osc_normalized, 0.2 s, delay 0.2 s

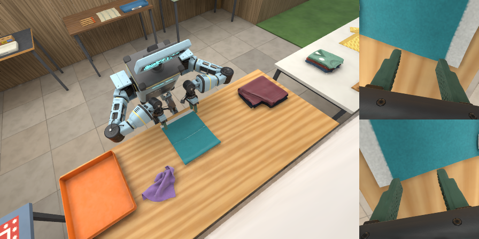R 375 -130 871, 26 1 -96, 96 0 26, 50. L 375 130 874, 26 0 -97, -97 0 -26, 50. Base. Camera 1020 -300 1874, -52 24 -82, 52 85 -8

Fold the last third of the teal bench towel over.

[-0.098, 0.001, -0.094, 0.001, 0.122, 0.000, 0.04, -0.101, 0.000, -0.110, 0.001, 0.122, 0.002, 0.03, 0.000, 0.000, 0.000]
